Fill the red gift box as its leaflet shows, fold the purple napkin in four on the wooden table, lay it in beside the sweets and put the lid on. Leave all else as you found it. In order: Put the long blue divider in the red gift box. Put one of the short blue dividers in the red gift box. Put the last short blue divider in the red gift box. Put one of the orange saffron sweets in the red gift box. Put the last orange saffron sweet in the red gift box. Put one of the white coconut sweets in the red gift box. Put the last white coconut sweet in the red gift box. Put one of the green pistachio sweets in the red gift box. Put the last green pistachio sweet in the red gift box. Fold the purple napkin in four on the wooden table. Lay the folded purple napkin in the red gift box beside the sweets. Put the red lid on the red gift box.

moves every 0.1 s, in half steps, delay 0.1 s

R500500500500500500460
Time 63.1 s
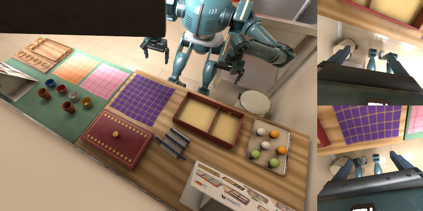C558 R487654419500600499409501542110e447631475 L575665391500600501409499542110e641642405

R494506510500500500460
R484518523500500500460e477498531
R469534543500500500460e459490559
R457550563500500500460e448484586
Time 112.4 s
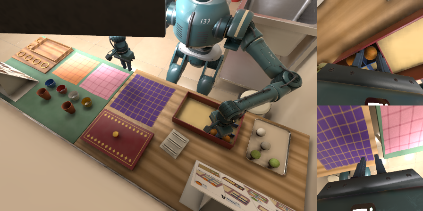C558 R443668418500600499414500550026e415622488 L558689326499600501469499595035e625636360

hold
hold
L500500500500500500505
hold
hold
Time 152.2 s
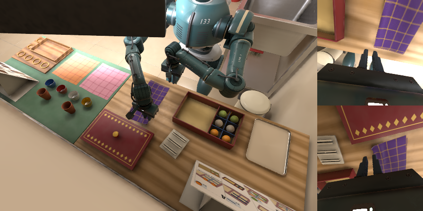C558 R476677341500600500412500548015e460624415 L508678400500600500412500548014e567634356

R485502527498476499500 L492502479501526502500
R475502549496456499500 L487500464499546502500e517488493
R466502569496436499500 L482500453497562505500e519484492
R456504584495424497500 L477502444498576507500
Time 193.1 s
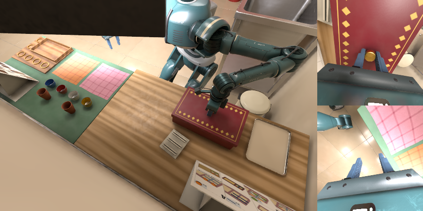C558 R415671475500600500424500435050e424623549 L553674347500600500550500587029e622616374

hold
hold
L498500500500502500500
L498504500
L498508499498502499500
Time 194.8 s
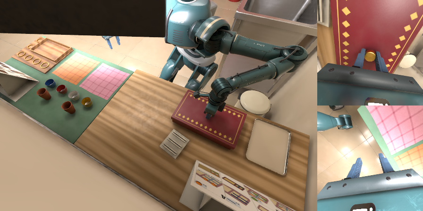C558 R415671475500600500424500435050e424623549 L552680347500600500550500586029e622616373

L500498500
hold
hold
hold
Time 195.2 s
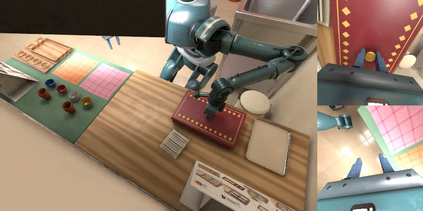C558 R415671475500600500424500435050e424623549 L552680347500600500550500586029e622616373

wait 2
L500498500500500500521
hold
L499496502
L500496502
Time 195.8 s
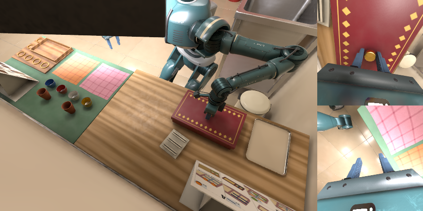C558 R415671475500600500424500435050e424623549 L552680347500600500550500586044e622615373

L500496500
L500492500
L500474500
L498452500500500500520
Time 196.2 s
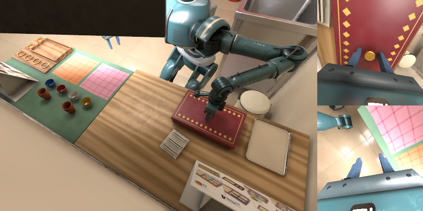C558 R415671475500600500424500435050e424623549 L552678347500600500551500586050e622615373

L487436507
L471430517
L449446529
L431468537
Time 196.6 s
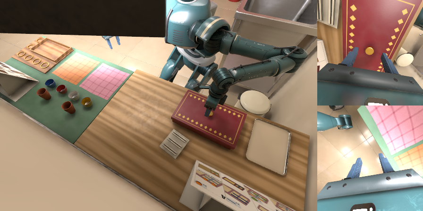C558 R415671475500600500424500435050e424623549 L548665349500600499550501586070e619616368

L421478541
L424480543
L438484535
L457490525
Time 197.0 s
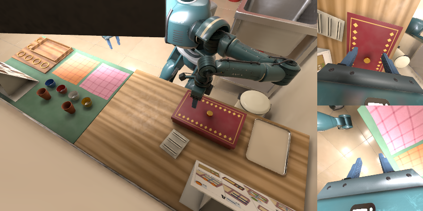C558 R415671475500600500424500435050e424623549 L532660358500600499551500586070e604619353

L477494514
hold
hold
hold
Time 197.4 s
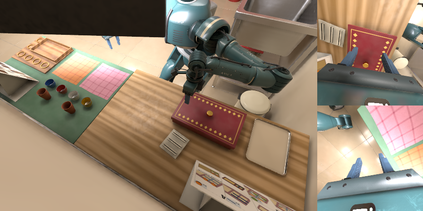C558 R415671475500600500424500435050e424623549 L528659360500600500551500586070e600619350

hold
hold
hold
hold
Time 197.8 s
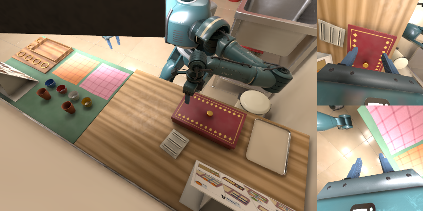C558 R415671475500600500424500435050e424623549 L528659360500600500551500586070e601619350

hold
hold
hold
hold
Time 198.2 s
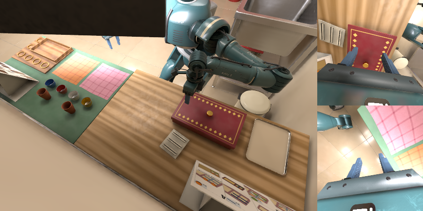C558 R415671475500600500424500435050e424623549 L528659360500600500551500586070e601619350

done
